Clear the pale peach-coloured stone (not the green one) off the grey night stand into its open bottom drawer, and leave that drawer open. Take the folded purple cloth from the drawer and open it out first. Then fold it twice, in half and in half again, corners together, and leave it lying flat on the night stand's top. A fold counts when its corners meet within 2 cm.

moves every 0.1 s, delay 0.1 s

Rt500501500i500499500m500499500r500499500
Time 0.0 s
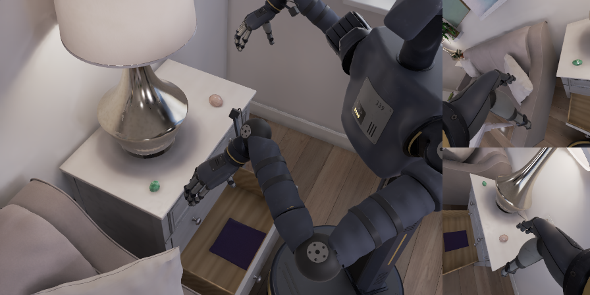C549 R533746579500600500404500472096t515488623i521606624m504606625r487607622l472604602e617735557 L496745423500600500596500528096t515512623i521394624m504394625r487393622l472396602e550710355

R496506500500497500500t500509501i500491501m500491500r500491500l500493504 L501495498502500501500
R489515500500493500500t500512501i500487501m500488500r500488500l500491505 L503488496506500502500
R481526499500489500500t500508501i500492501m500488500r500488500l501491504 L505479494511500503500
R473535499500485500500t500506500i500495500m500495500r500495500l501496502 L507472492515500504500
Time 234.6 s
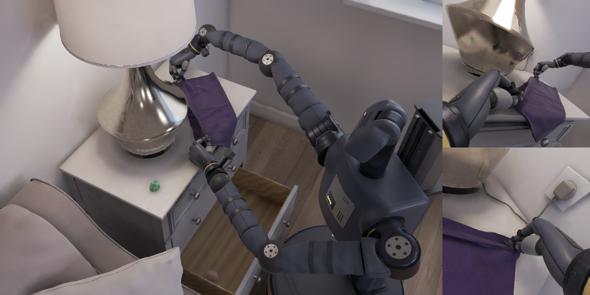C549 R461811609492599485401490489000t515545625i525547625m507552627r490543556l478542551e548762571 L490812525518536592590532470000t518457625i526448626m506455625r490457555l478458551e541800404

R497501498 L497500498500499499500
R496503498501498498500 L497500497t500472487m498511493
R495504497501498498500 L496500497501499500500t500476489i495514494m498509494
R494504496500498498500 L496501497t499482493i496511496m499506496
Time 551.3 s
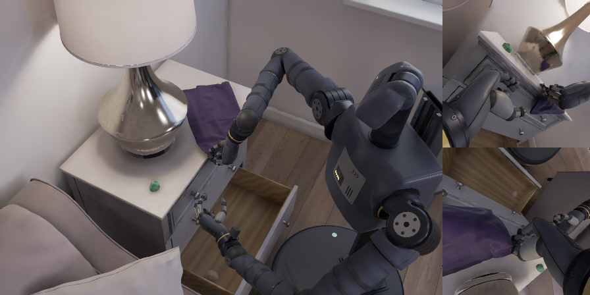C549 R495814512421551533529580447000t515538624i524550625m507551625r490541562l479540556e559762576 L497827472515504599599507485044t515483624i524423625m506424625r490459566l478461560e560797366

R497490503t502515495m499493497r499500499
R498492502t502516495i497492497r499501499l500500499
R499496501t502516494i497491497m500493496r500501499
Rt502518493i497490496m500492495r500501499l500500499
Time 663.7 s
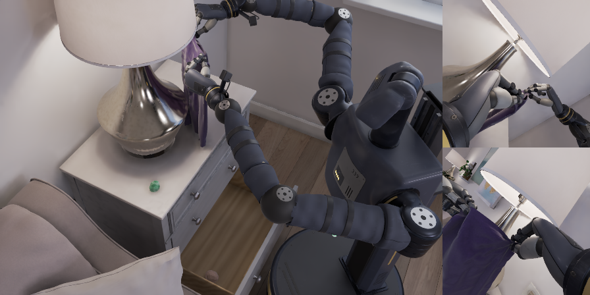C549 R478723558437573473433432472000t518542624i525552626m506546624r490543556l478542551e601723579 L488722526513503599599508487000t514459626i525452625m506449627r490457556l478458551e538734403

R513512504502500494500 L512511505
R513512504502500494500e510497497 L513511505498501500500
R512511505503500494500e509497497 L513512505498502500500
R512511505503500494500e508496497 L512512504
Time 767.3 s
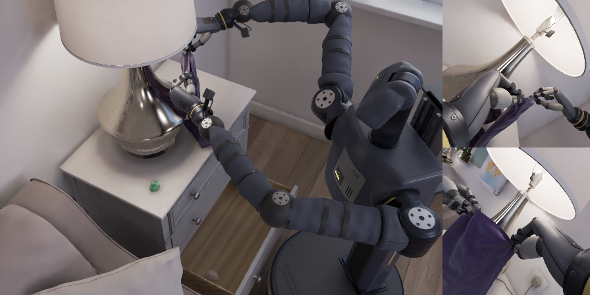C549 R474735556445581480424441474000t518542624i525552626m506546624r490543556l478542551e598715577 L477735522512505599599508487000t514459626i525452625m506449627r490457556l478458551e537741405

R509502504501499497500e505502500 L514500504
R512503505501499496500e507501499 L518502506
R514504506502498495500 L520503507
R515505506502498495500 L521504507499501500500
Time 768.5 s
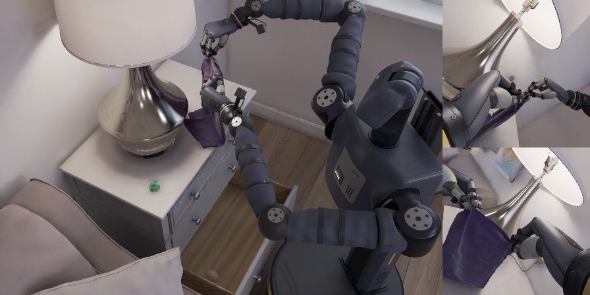C549 R493746563464592485415461465000t518542624i525552626m506546624r490543556l478542551e608713574 L500744530516509598598509483000t514459626i525452625m506449627r490457556l478458551e537754403

R514516505502500495500e507501498 L516516506
R514516504502500494500 L516516505498501501500
R514516503502500494500 L515516504498502501500
R515516503503500494500 L515516503
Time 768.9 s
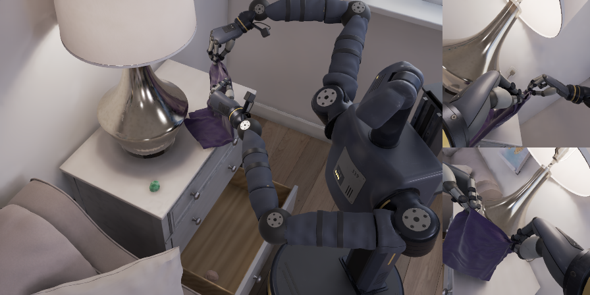C549 R499753565471595488412469464000t518542624i525552626m506546624r490543556l478542551e611713573 L507751533517512598598509481000t514459626i525452625m506449627r490457556l478458551e538760404

R515515503503500495500 L515516502498501501500
R515515502502501495500 L515516502e502509499
R515515502502501495500 L514515502498501501500e502508500
R513514501502500495500 L512513501e502509500
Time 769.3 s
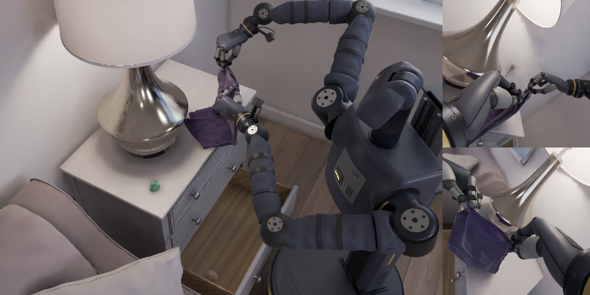C549 R506760566479597492409477464000t518542624i525552626m506546624r490543556l478542551e614711570 L514758534519515597597510480000t514459626i525452625m506449627r490457556l478458551e539766404

R510510500501500496500 L509511500498501501500e502508500
R507507500501501497500 L506508500e501504500
R504505500 L504505500e501503500
R502502500 L502502500e501502500
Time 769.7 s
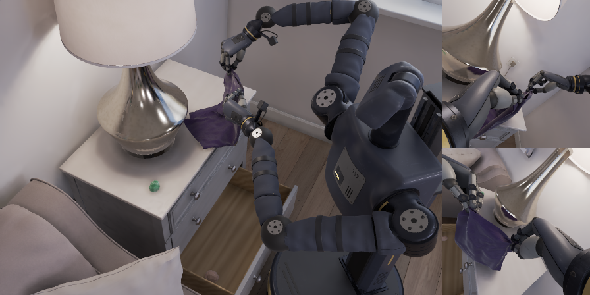C549 R510765567484598494408483465000t518542624i525552626m506546624r490543556l478542551e616709569 L518763534520517597597510478000t514459626i525452625m506449627r490457556l478458551e540769404

L501500500
hold
hold
hold
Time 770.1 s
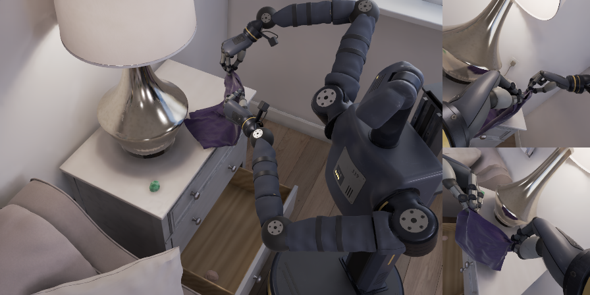C549 R510765567484598494408483465000t518542624i525552626m506546624r490543556l478542551e616709569 L518763534520517597597510478000t514459626i525452625m506449627r490457556l478458551e541770404

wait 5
Re501505500 Le498500500
Re501508499 Le497500500
Re501508498 L500499500e497501500
R501498500e501508498 Le497501500
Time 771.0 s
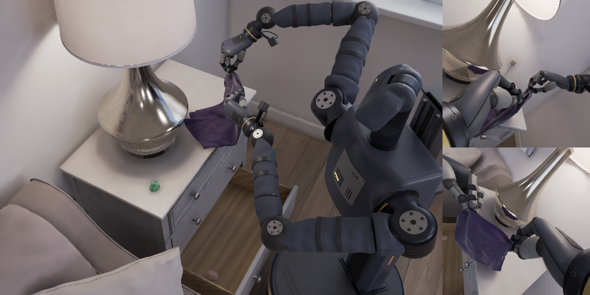C549 R510765567484598494408483465000t518542624i525552626m506546624r490543556l478542551e617711569 L518763534520517597597510478000t514459626i525452625m506449627r490457556l478458551e540770404

Re501510497 Le497501500
Re500511497 Le496502500
Re500513497 L500499499e497502500
Re499514497 Le497502500
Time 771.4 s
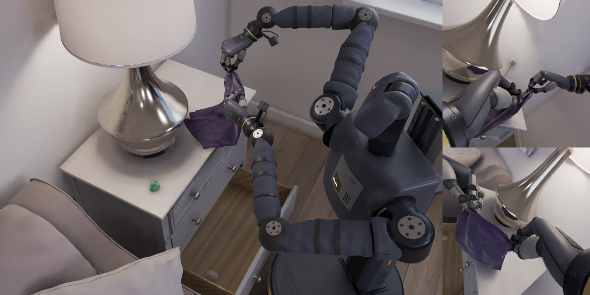C549 R511765567484599494408483465000t518542624i525552626m506546624r490543556l478542551e617715567 L518763534520517597597510478000t514459626i525452625m506449627r490457556l478458551e539771404

Re499515497 Le497502500
Re499515497 Le497502501
Re499514497 Le498502501
Re498514497 Le499502501
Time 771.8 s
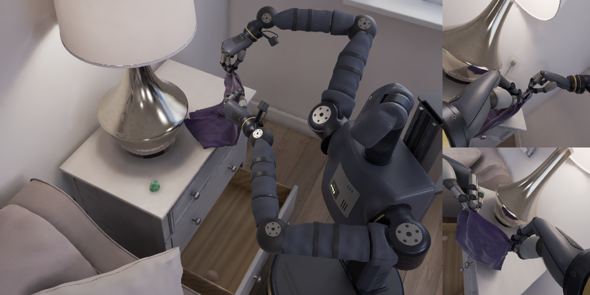C549 R511765567484598494408483465000t518542624i525552626m506546624r490543556l478542551e617722566 L518763534520517597597510478000t514459626i525452625m506449627r490457556l478458551e537772404

Re498514497 Le499502501
Re498515497 Le499502501
Re497515498 Le500501501
R500501500e497513498 Le500501501
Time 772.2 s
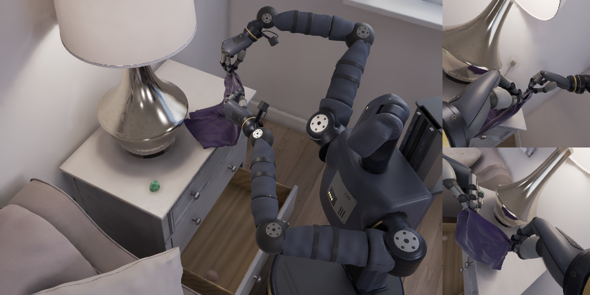C549 R511765567484599494408483465000t518542624i525552626m506546624r490543556l478542551e616728565 L518763534520517597597510478000t514459626i525452625m506449627r490457556l478458551e537773404

Re497511498 L500500500e500501501
Re498509498 Le501502501
Re498507499 Le501502500
hold
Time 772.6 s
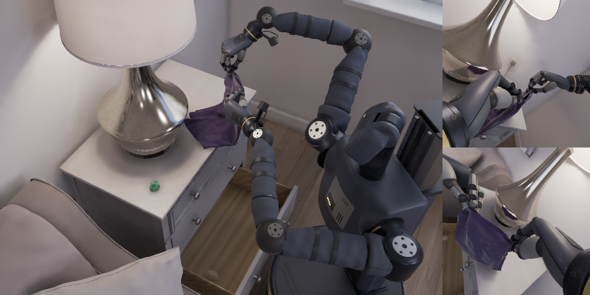C549 R511765567484598494408483465000t518542624i525552626m506546624r490543556l478542551e615733564 L518763534520517597597510478000t514459626i525452625m506449627r490457556l478458551e537773404

Re499503500 Le500501500
hold
hold
hold
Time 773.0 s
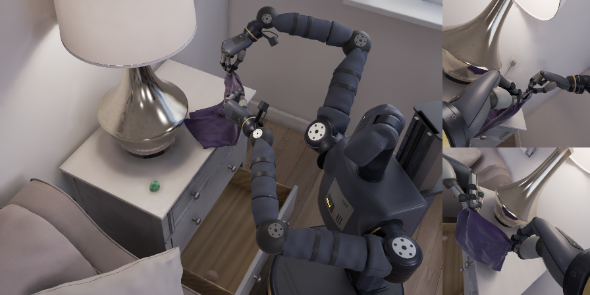C549 R511765567484598494408483465000t518542624i525552626m506546624r490543556l478542551e615735564 L518763534520517597597510478000t514459626i525452625m506449627r490457556l478458551e537774404

hold
hold
hold
hold
R500500499
hold
hold
hold
hold
hold
R500500500
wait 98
R501503499 L502503500e500500500
R502506499500500499500e502506503 L503506500e500500499
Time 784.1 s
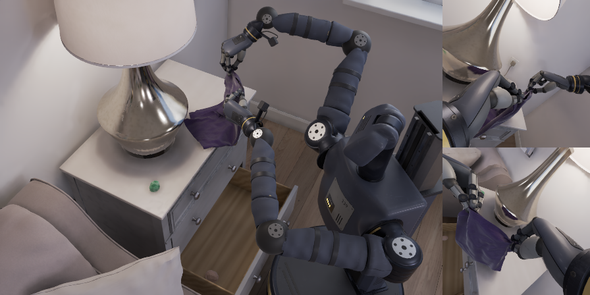C549 R510765567484598494408483465000t518542624i525552626m506546624r490543556l478542551e615735564 L518763534520517597597510478000t514459626i525452625m506449627r490457556l478458551e537774404

R503510499501500498500e502506503 L504510499500499500500e500502499
R502515498 L503514499e499508500
R499517498501500499500 L500516499498499501500e500506499
R494518498e496504503 L496516498495499503500e500498498
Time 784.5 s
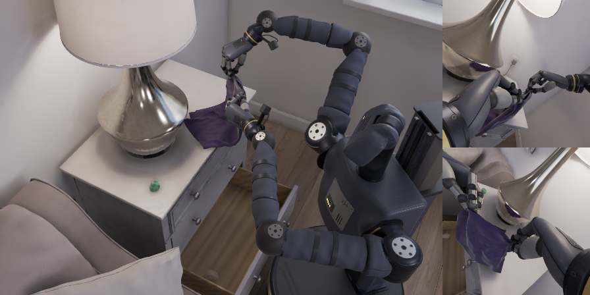C549 R511770566486599494408485464000t518542624i525552626m506546624r490543556l478542551e616736565 L519768534519517597597510479000t514459626i525452625m506449627r490457556l478458551e537775404

R485516496500500500500 L487515496493498504500e500490497
R478514494500500501500 L480512494492498506500
R475515493499500502500 L477514494491498506500
R475514493499500502500 L477513494491498507500
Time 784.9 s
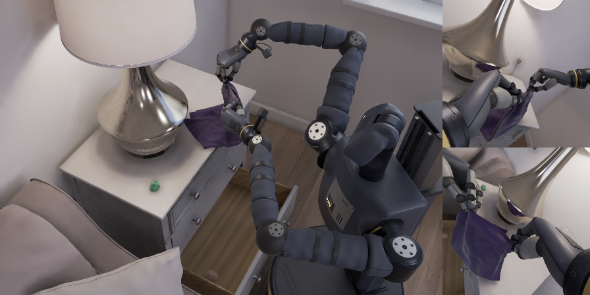C549 R505777565486599495408485464000t518542624i525552626m506546624r490543556l478542551e612737567 L514775532515527595597515480000t514459626i525452625m506449627r490457556l478458551e537772403

R478516494499500503500 L480515494491500508500
R481517494499500505500 L482517494492502509500
R483519494498500505500 L483518495493502510500
R484519494498500505500 L484520496493502511500e500506500
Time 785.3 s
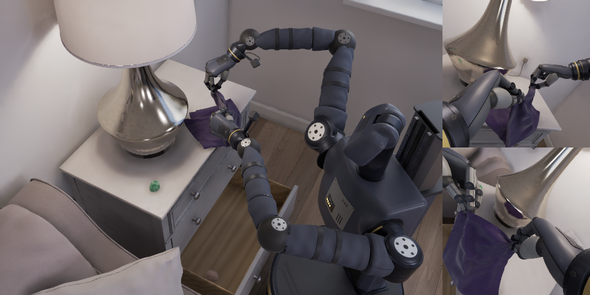C549 R495784562481598493409480464000t518542624i525552626m506546624r490543556l478542551e604739570 L505782530511541591595524478000t514459626i525452625m506449627r490457556l478458551e538767402

R485520495498500505500 L485521496493502510500e499511501
R486520495498500506500 L487521495493502510500e499512499
R487520495498500507500 L488521496494503510500e498516501
R489520496497500507500 L489521497495503508500e498518502
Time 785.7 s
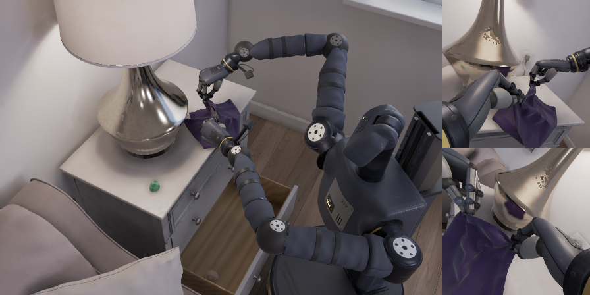C549 R488793560473596490411471465000t518542624i525552626m506546624r490543556l478542551e600745574 L498792528506552585589536472000t514459626i525452625m506449627r490457556l478458551e537771403

R491518497497500507500 L491519497495502507500e499515501
R494514498498501506500 L494516497496501506500e499514501
R497509499499501504500 L496511498498501504500
R498506499 L497506498499501503500
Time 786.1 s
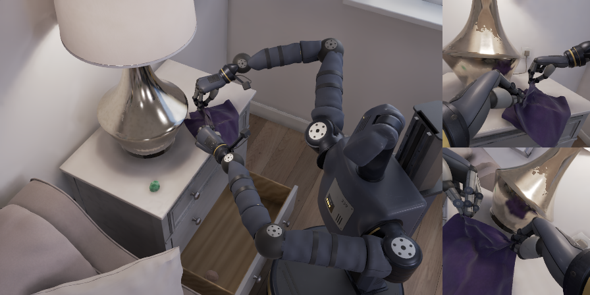C549 R483801558464592486414461467000t518542624i525552626m506546624r490543556l478542551e599753577 L494801527503558581584543466000t514459626i525452625m506449627r490457556l478458551e537778403

R499503499500500501500
hold
hold
hold
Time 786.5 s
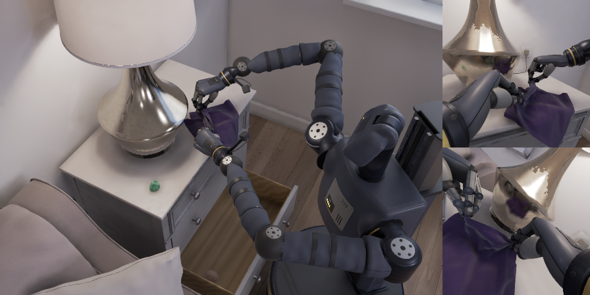C549 R483803558462591486415459467000t518542624i525552626m506546624r490543556l478542551e599754578 L493802526502559580582545464000t514459626i525452625m506449627r490457556l478458551e537779403

R500499500
hold
hold
hold
hold
hold
hold
hold
hold
hold
L500500500
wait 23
R500500500499500499500
R500500500498499497500 L500501500
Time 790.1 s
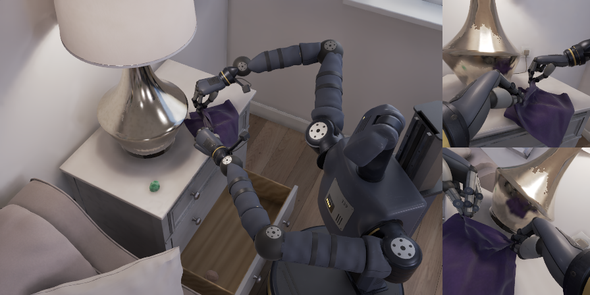C549 R483803558462591486415460467000t518542624i525552626m506546624r490543556l478542551e599754578 L493802526502559580582545465000t514459626i525452625m506449627r490457556l478458551e537779403

R499499500496499495500 L500502500500500501500
R499499500494499493500 L500502499
R499499500492499491500 L500503499499501501500
R499499500491499490500 L499504499499501502500
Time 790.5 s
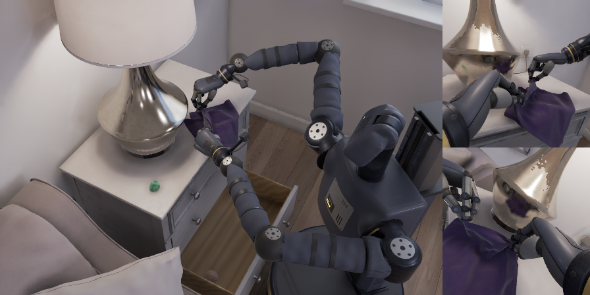C549 R483802558471593478412465469000t518542624i525552626m506546624r490543556l478542551e596754578 L493803526502559580582545464000t514459626i525452625m506449627r490457556l478458551e537780403

R499499501491499489500 L499504500499500502500
R499500501491498488500 L499504499499500502500
R498499500490498488500e483508503 L500504499
R498500500490499488500 L499504499500501502500
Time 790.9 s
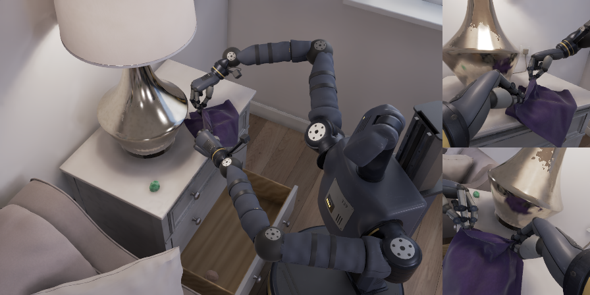C549 R483802558488593464407476471000t518542624i525552626m506546624r490543556l478542551e590755579 L492805526501561579580547463000t514459626i525452625m506449627r490457556l478458551e537781403

R498500501490499489500 L499504499499501502500
R499500500490498489500 L499504499
R499500500491498488500 L500504499500500502500
R499500501491499488500 L500505499500501502500
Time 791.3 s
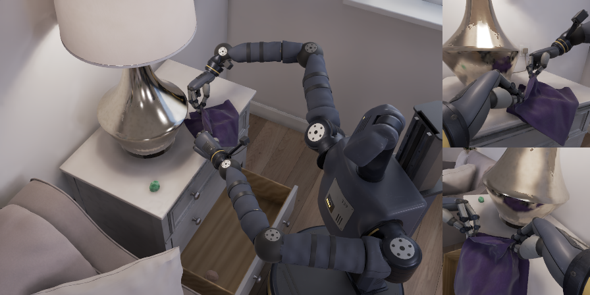C549 R483802557505587450405488471000t518542624i525552626m506546624r490543556l478542551e582758580 L492807526500561579579549462000t514459626i525452625m506449627r490457556l478458551e537782403

R498500501490499488500 L499504499499501502500
R498500501490498488500 L500504499
R499501501491498489500 L500504499499501502500
R499501500491499489500 L499504499
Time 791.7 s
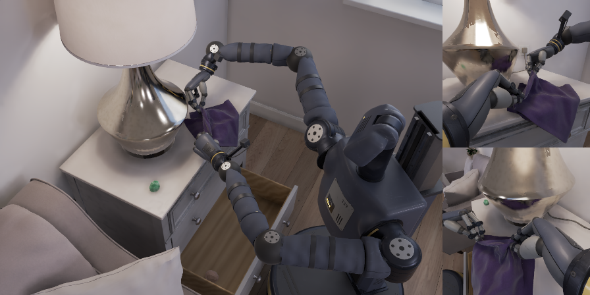C549 R483802557521576438405502470000t518542624i525552626m506546624r490543556l478542551e573763580 L492809525499562578577550461000t514459626i525452625m506449627r490457556l478458551e537785403

R499500500492499490500 L500504499
R499500501494499492500 L500503499499500501500
R499499501496499495500 L500502499
R499498501497500497500 L500501498500500501500
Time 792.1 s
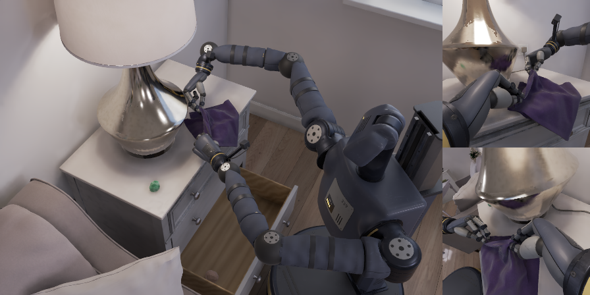C549 R483802556532565431406511467000t518542624i525552626m506546624r490543556l478542551e567770580 L491810525499563578576551460000t514459626i525452625m506449627r490457556l478458551e537786403

L500501498
hold
R500499501
hold
hold
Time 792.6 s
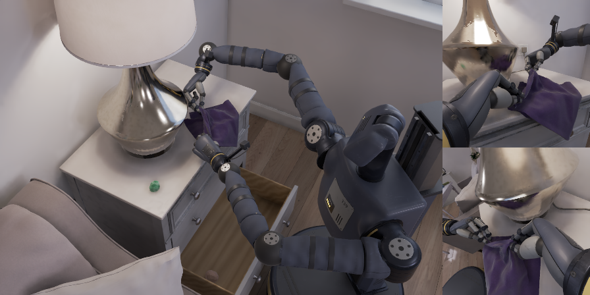C549 R483802556533563430406512467000t518542624i525552626m506546624r490543556l478542551e566771580 L491810525498563578576552460000t514459626i525452625m506449627r490457556l478458551e537787403

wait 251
L498501499
L496502498
L495503498499501501500
L496504498
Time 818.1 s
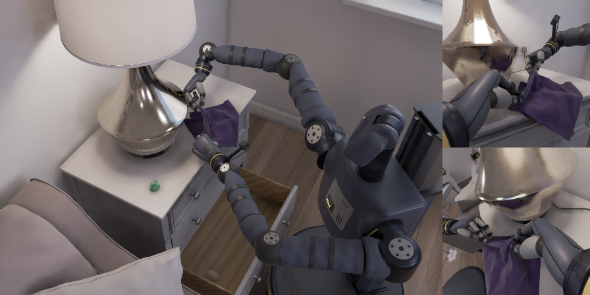C549 R483802556533563430406512467000t518543624i525552626m506546624r490543556l478542551e566771580 L490811525498563578576552460000t514459626i525452625m506449627r490457556l478458551e537787403

L497504498
L497505498
L498504498
L500503498
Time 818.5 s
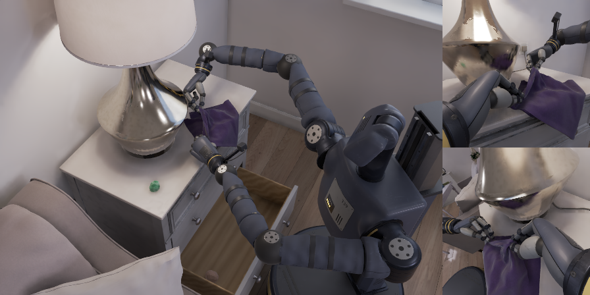C549 R483802556533563430406512467000t518543623i525552626m506546624r490543556l478542551e566771580 L489812525499563578575552459000t514458626i525452625m506449627r490457556l478458551e537787404

hold
L500503498
hold
L499503499
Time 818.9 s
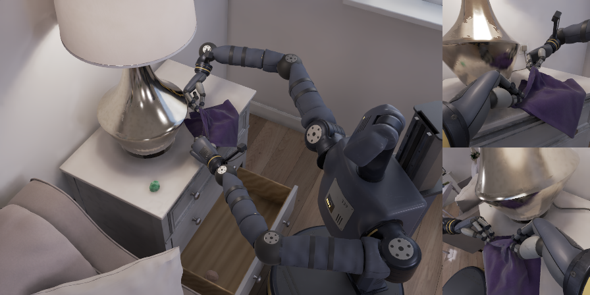C549 R483803556533563430406512467000t518543623i525552626m506546624r490543556l478542551e566771580 L489813525499563578575552459000t514458626i525452625m506449627r490457556l478458551e537788404

L500503499
L500503498
L500504498
R500500500500500500500 L500500500500500500500
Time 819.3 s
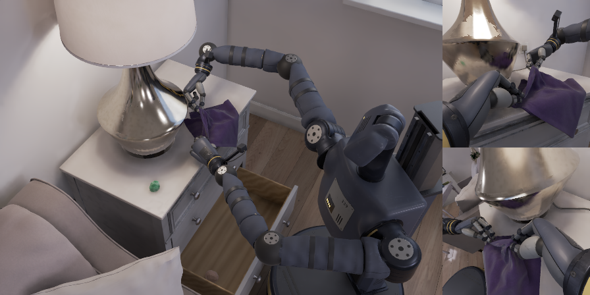C549 R483802556533563430406512467000t518543623i525552626m506546624r490543556l478542551e566771580 L489814525499563578575552459000t514458626i525452625m506448627r490457556l478458551e537788404

L500500499
hold
hold
hold
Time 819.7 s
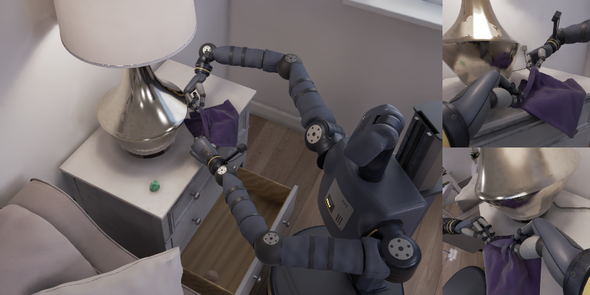C549 R483803556534563430407513467000t518543623i525552626m506546624r490543556l478542551e566771580 L489813525499563578575552459000t514458626i525452625m506448627r490457556l478458551e537788404

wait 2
Rr500497503 L499500498
Rr499499506
Rr499499506
Rr499500507
Rr499500507
